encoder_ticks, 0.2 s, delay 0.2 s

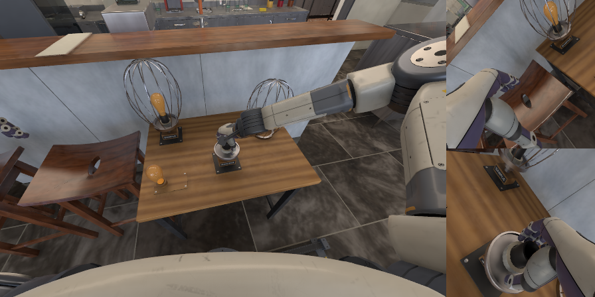R joints 108 26 -126 110 -125 36 -110, 527 -24 117, 0 0 -100, 81 59 0, 63, tips 15 8 124, 21 86 125, 4 86 126, -12 86 121, -27 87 109. L joints -16 66 67 122 83 -107 10, 338 494 336, 0 0 -100, -100 0 0, 96, tips 15 12 123, 21 -106 124, 4 -106 125, -13 -107 122, -28 -104 102. Torso joints 654. Base. Head -1 51. Camera 126 -2 600, 63 -1 -78, -2 -100 0
3272,2346,610,3302,626,2461,796,63,15,8,124,21,86,125,4,86,126,-12,86,121,-27,87,109,1870,2797,2805,3436,2997,829,2161,96,15,12,123,21,-106,124,4,-106,125,-13,-107,122,-28,-104,102,654,0,0,2048,2033,2629

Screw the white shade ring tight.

3251,2339,640,3316,584,2556,913,36,16,17,125,21,77,125,4,79,125,-12,75,122,-27,77,109,1870,2797,2805,3436,2998,829,2161,96,15,12,123,21,-106,124,4,-106,125,-13,-107,122,-28,-104,102,654,0,0,2048,2034,2629
